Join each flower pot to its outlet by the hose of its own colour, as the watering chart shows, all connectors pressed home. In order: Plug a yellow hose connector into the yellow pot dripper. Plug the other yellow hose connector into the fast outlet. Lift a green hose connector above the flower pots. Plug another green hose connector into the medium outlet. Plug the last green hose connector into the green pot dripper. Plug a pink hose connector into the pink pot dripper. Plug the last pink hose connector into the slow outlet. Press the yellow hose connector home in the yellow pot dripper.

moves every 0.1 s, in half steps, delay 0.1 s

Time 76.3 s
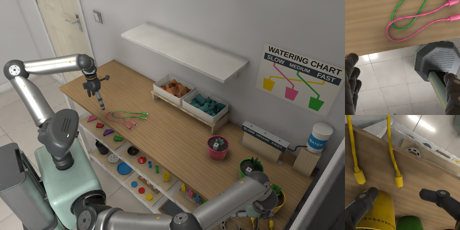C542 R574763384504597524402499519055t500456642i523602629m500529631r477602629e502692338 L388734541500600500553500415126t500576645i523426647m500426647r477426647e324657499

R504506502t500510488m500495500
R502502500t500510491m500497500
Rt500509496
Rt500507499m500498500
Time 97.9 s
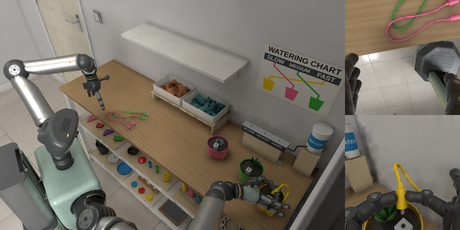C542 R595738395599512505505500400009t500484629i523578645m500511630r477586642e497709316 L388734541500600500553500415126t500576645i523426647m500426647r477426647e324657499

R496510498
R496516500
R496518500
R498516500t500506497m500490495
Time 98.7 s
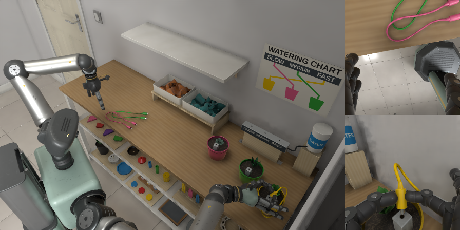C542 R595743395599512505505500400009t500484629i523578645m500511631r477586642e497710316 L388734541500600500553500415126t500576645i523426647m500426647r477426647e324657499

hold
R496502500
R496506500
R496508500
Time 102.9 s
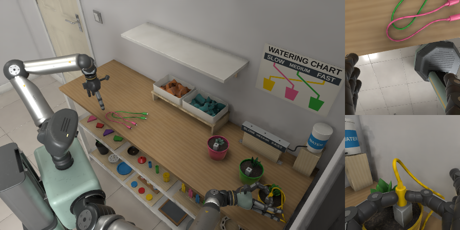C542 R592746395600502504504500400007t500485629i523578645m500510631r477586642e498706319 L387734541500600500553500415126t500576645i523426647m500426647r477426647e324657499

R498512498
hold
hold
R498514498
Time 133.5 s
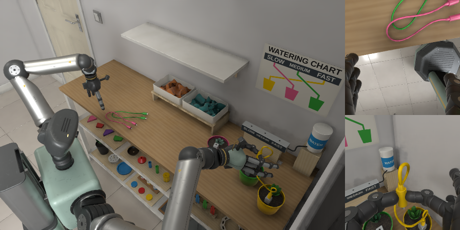C542 R572695405594520528529496404007t500486629i523578645m500511630r477577645e487693310 L388734541500600500553500415126t500576645i523426647m500426647r477426647e324657499

R460500452509482487500
R460504450515480493500
R460506448518480500500
R464508447518482502500
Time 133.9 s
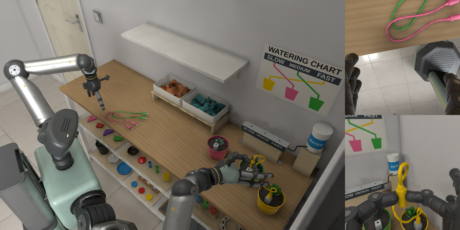C542 R563695395590509542542501409007t500486629i523578645m500511630r477577645e479715294 L388734541500600500553500415126t500576645i523426647m500426647r477426647e324657499

R466510447518482504500
R468512447518482504500
R468512449518480504500
R470514447518480504500
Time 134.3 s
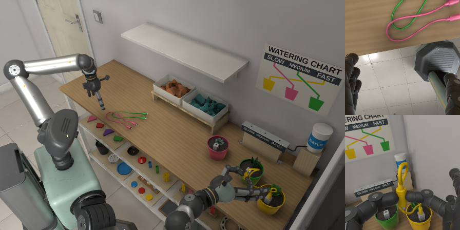C542 R557698385585506553552512415007t500486629i523578645m500511630r477577645e470732287 L388734541500600500553500415126t500576645i523426647m500426647r477426647e324657499

R472512447518482502500e439572483
R476512454516486501500
R478512458514488503500
R485506471510490501500
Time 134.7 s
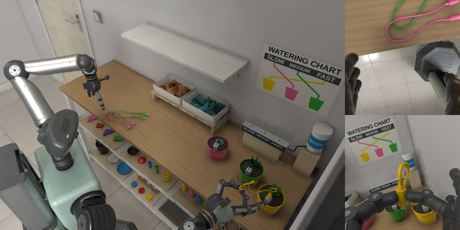C542 R550701374576499564563525426007t500486629i523578645m500511630r477578645e455751284 L388734541500600500553500415126t500576645i523426647m500426647r477426647e324657499

R491506483504494500500
R495502494502496500500
R496500498
hold
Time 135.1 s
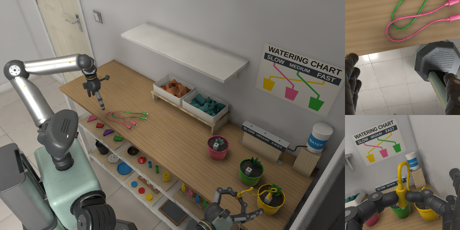C542 R548702370574497568566527430007t500486629i523578645m500511630r477578645e453753284 L388734541500600500553500415126t500576645i523426647m500426647r477426647e324657499

hold
R500492500498502502500
R504484502496502504500
R508476505494502503500
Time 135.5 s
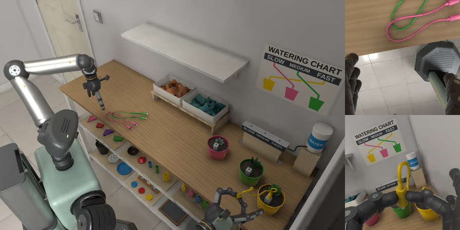C542 R549701370574498567565527429007t500486629i523578645m500511630r477578645e454751283 L388734541500600500553500415126t500576645i523426647m500426647r477426647e324657499

R510470505490504505500
R511466507487504507500
R513462507485504509500
R513460509485506509500
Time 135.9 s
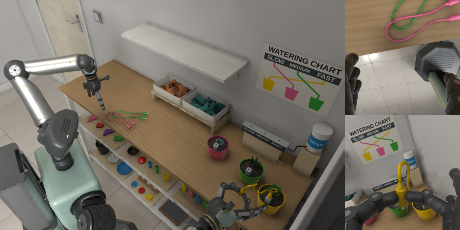C542 R552695372575507566562525426007t500486629i523578645m500511630r477578645e462739284 L388734541500600500553500415126t500576645i523426647m500426647r477426647e324657499

R513460509485506507500
R513460509485506507500
R511460507487506509500
R509464507487504507500
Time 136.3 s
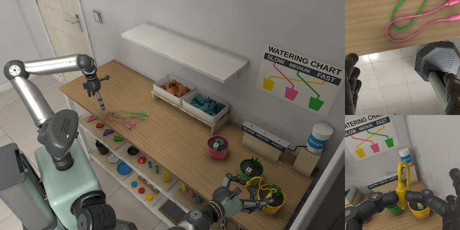C542 R555688373577518561558520421007t500486629i523578645m500511630r477577645e471725288 L388734541500600500553500415126t500576645i523426647m500426647r477426647e324657499

R507468507490504505500
R506478505494504503500
R504484502496502504500
hold
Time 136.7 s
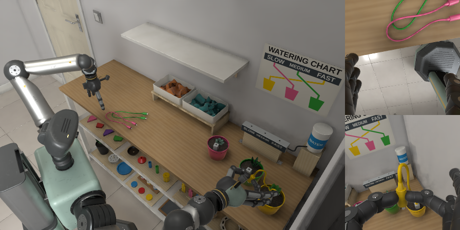C542 R557682374577525558555518418007t500486629i523578645m500511630r477578645e476717291 L388734541500600500553500415126t500576645i523426647m500426647r477426647e324657499

hold
hold
R498494500
R500490500
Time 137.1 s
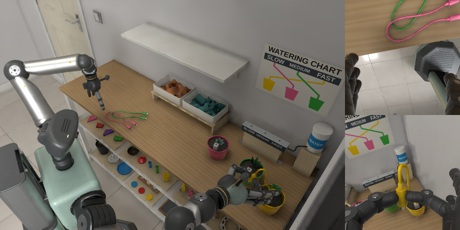C542 R558681374577526558555517418007t500486629i523578645m500511630r477578645e476716292 L388734541500600500553500415126t500576645i523426647m500426647r477426647e324657499

R500486502498500498500
R500484504
R500480504
R500478502
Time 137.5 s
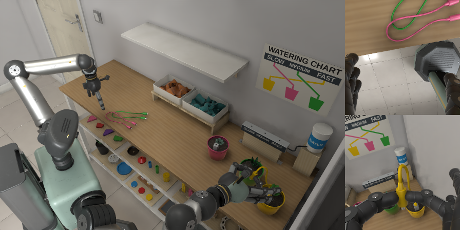C542 R558679375577526557555516418007t500486629i523578645m500511630r477578645e477714293 L388734541500600500553500415126t500576645i523426647m500426647r477426647e324657499

R500478502
R498480502
R498486502
R498490500
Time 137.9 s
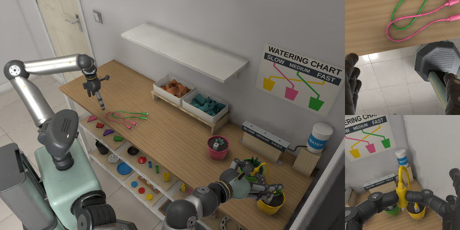C542 R559675376577526558555516418007t500486629i523578645m500511631r477578645e478712294 L388734541500600500553500415126t500576645i523426647m500426647r477426647e324657499

hold
hold
R496498500500500498500
hold
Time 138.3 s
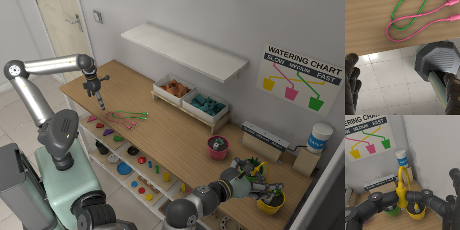C542 R559675376578526558555516418007t500486629i523578645m500511630r477578645e478711294 L388734541500600500553500415126t500576645i523426647m500426647r477426647e324657499

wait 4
R496496500
hold
hold
hold
R498494502502502498500
R501492506502502496500
R507490511503502494500
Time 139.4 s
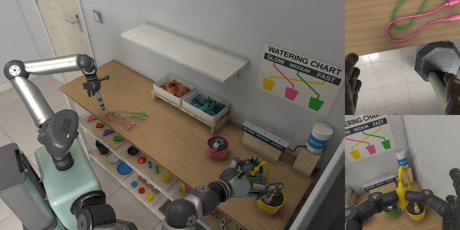C542 R559674376578525557555516418007t500486629i523578645m500511631r477578645e478711294 L388734541500600500553500415126t500576645i523426647m500426647r477426647e324657499

R511486515503502492500
R513482517503504488500e500492502
R514480519503506488500
R512478519505504486500
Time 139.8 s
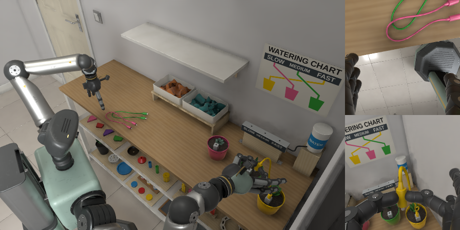C542 R563671379581519556554514417007t500486629i523578645m500511631r477578645e479709295 L388734541500600500553500415126t500576645i523426647m500426647r477426647e324657499

R514482519505504488500
R516482519505506488500
R516480519505506488500
R513480517503504488500
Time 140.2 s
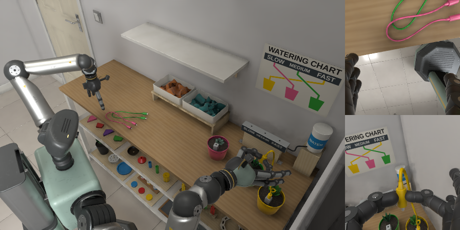C542 R567668384584511553552512415007t500486629i523578645m500511631r477578645e480708297 L388734541500600500553500415126t500576645i523426647m500426647r477426647e324657499

R509482513503502490500
R505488508503502492500
R503490506503502494500
hold
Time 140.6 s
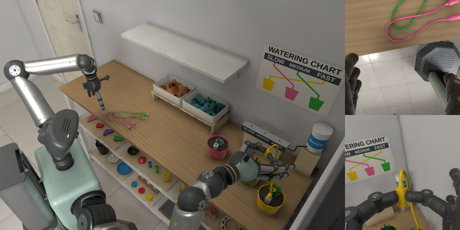C542 R570665386586505551551511415007t500486629i523578645m500511631r477578645e481708298 L388734541500600500553500415126t500576645i523426647m500426647r477426647e324657499

hold
hold
R496496500500502498500
R498494502
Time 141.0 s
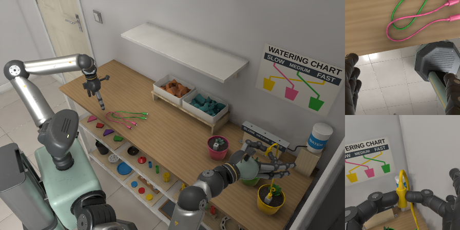C542 R570664387586503551550511414007t500486629i523578645m500511631r477578645e481708298 L388734541500600500553500415126t500576645i523426647m500426647r477426647e324657499

R501490506500504500500
R505486506500504500500
R505484508500506498500
R503484508500508498500
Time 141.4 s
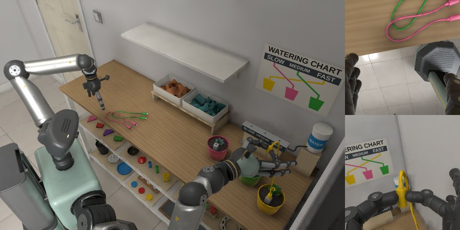C542 R572663388588503548548511413007t500486629i523578645m500511631r477578645e483705300 L388734541500600500553500415126t500576645i523426647m500426647r477426647e324657499

R503484508500508500500
R503482508500506500500
R503484508500506498500
R503486506500506498500
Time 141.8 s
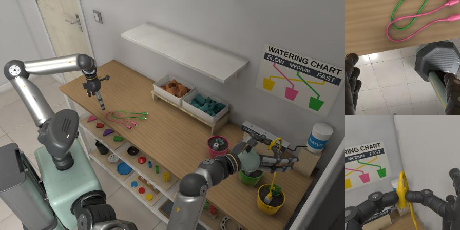C542 R573660390590503544543510410007t500486629i523578645m500511631r477578645e484701303 L388734541500600500553500415126t500576645i523426647m500426647r477426647e324657499

R501490506
R498492504500502500500
hold
R496494500
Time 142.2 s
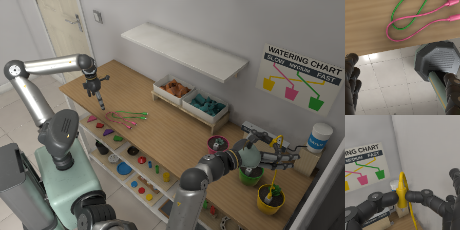C542 R574659391591504542541510410007t500486629i523578645m500511631r477578645e485699304 L388734541500600500553500415126t500576645i523426647m500426647r477426647e324657498

hold
hold
R503498506500502500500
R513498517498504504500
R524500528493506507500
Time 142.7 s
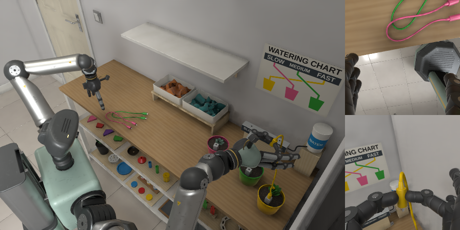C542 R575659392591504541540511409007t500486629i523578645m500511631r477578645e486697307 L388734541500600500553500415126t500576645i523426647m500426647r477426647e324657498

R535502537493508509500
R542504546491510511500e521446562
R548506552489512515500
R547508556491512515500
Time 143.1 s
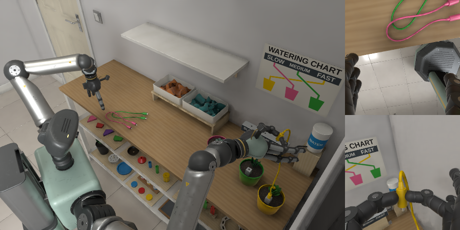C542 R584660400593514535534508406007t500486629i523578645m500511631r477578645e491686320 L388734541500600500553500415126t500576645i523426647m500426647r477426647e324656499

R547514556493514515500
R543514556501518514500
R535512557511522509500
R529514559517524508500
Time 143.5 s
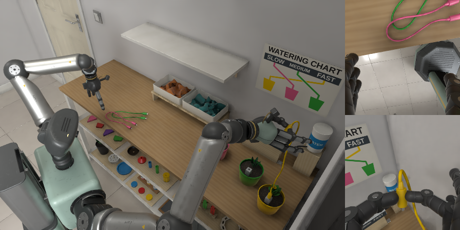C542 R594663411593525525524508403007t500486629i523578645m500511631r477578645e494679335 L388734541500600500553500415126t500576645i523426647m500426647r477426647e324657499

R525516560522526506500
R521518564522526506500
R519520564522526506500
R517522562521526508500
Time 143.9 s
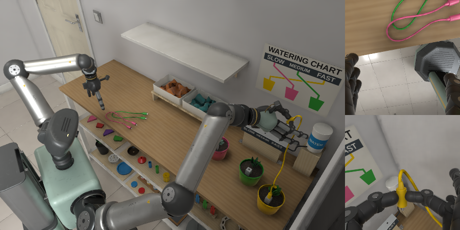C542 R601668426595528510503526403007t500486629i523578645m500511631r477578645e497676363 L388734541500600500553500415126t500576645i523426647m500426647r477426647e323657499

R515524560522526506500
R515528558518522502500
R519532556514516497500
R521538554511508491500
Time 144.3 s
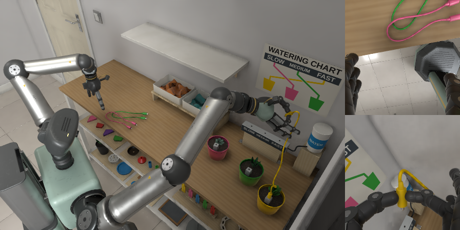C542 R604673437595531499486538409007t500486629i523578645m500511631r477578645e495677382 L387734542500600500553500415126t500576645i523426647m500426647r477426647e323657499

R523542556505502486500
R525544554503498484500
R526546552504498482500
R526550546504498482500
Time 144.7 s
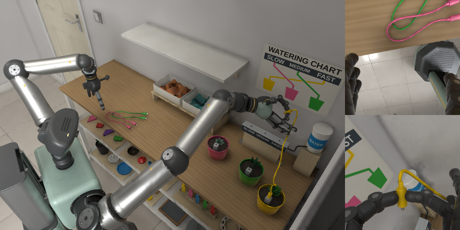C542 R611683451598522497488545411007t500486629i523578645m500511631r477578645e495687396 L387734542500600500553500415126t500576645i523426647m500426647r477426647e323657499

R522554542504498482500
R521562536504496480500
R519564530500496482500
R518564520487494489500
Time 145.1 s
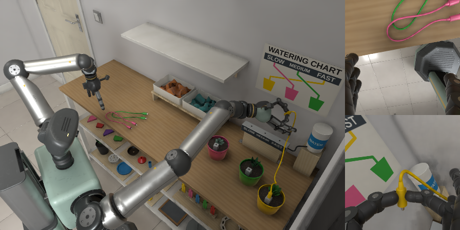C542 R616696461600509499495547412007t500486629i523578645m500511631r477580644e498697399 L387734542500600500553500415126t500576645i523426647m500426647r477426647e323657499

R513560515474492496500
R507558511470490499500
R507562507468490501500
R510566501468492501500
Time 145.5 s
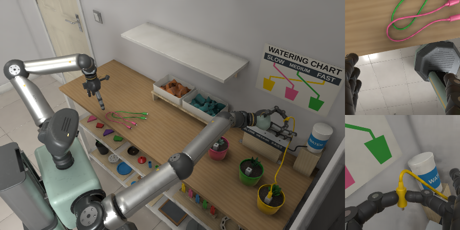C542 R619708464600506503500533406007t500486629i523578645m500511631r477580644e499702400 L387734542500600500553500415126t500576645i523426647m500426647r477426647e323657499

R510564501470492501500
R510560499472492500500
R508552497476492500500
R505538494482494500500
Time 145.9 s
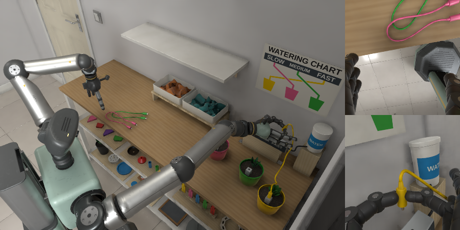C542 R622723465599509507506507400007t500486629i523578645m500511631r477579644e501707400 L387734542500600500553500415126t500576645i523426647m500426647r477426647e323657499

R501524494490496501500
R501510494496498502500
hold
R498498496500500500500
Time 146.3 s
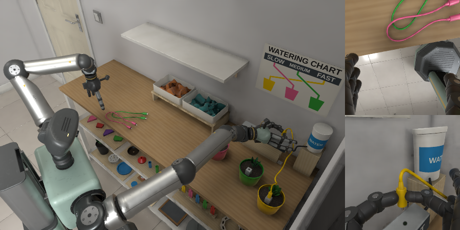C542 R623728465599510509509500400007t500486629i523578645m500511631r477579644e501708399 L387734542500600500553500415126t500576645i523426647m500426647r477426647e323657499

hold
hold
R498502498
R498508498
R498514498
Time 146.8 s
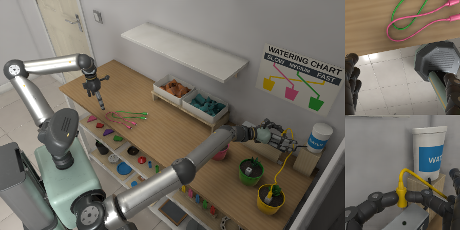C542 R622728465599510508508500400007t500486629i523578645m500511631r477579644e501708399 L387734542500600500553500415126t500576645i523426647m500426647r477426647e323657499

R496516496
R496518496
R496516496
R496512496
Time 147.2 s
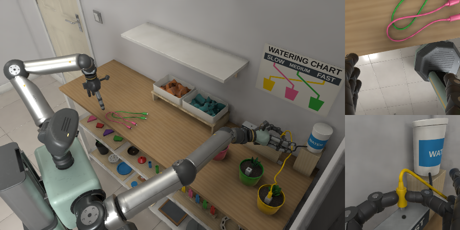C542 R622733465599510508509500400007t500486629i523578645m500511631r477579644e502710399 L387734542500600500553500415126t500576645i523426647m500426647r477426647e323657499

R498508496
R498504498
hold
hold
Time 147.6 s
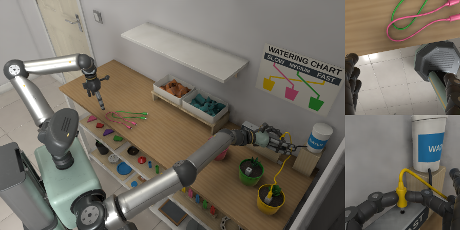C542 R622734465599510508508500400007t500486629i523578645m500511631r477579644e502710399 L387734542500600500553500415126t500576645i523426647m500426647r477426647e323657499

hold
hold
hold
R500498496
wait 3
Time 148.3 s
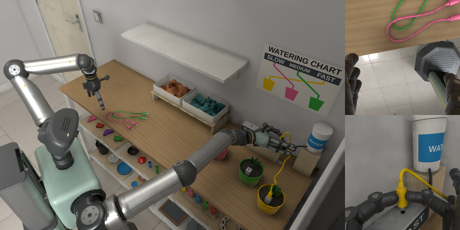C542 R622734465599510508509500400007t500486629i523578645m500511631r477579644e502710399 L387734542500600500553500415126t500576645i523426647m500426647r477426647e323657499

R498500496
R498502496
R498504498
R498506498
R498504498
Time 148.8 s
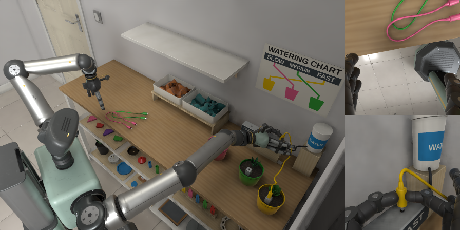C542 R622735465599510508508500400007t500486629i523578645m500511631r477579644e502711399 L387734542500600500553500415126t500576645i523426647m500426647r477426647e323657499

R498504496
R496504498
R496502498500500504500
R494502497499500506500
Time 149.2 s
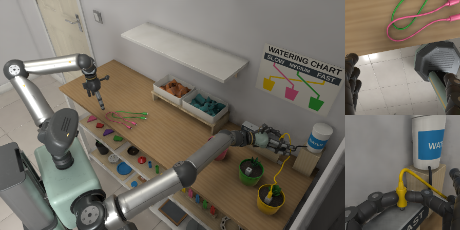C542 R621736464599511508508500400007t500486629i523578645m500511631r477578644e502711399 L387734542500600500553500415126t500576645i523426647m500426647r477426647e323657499

R494502497499500506500
R494502495
R494500497500498504500
Rt500511494m500483490
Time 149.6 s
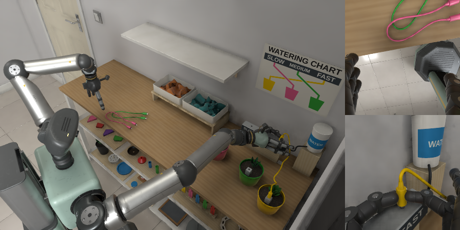C542 R621736464599515508508500400007t500485629i523578645m500511631r477578645e502710398 L387734542500600500553500415126t500576645i523426647m500426647r477426647e323657499

hold
hold
R496502498498500498500
R496502498499500494500
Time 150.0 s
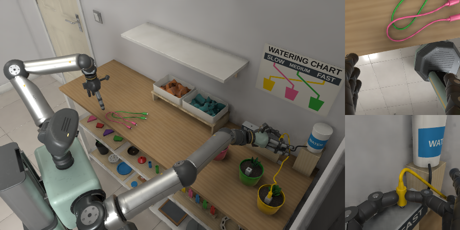C542 R621736464599514508509500400007t500486630i523578645m500510631r477578645e502710398 L387734542500600500553500415126t500576645i523426647m500426647r477426647e323657499

R496502498499500492500
R496504498499500492500
R496504498499500494500
R496506498498498496500
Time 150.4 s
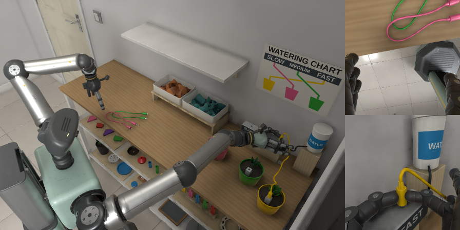C542 R620736464599509508508498400007t500486630i523578645m500510631r477578645e502710398 L387734542500600500553500415126t500576645i523426647m500426647r477426647e323657499

R496508498
R496508498e504514498
R496510498
R498512498
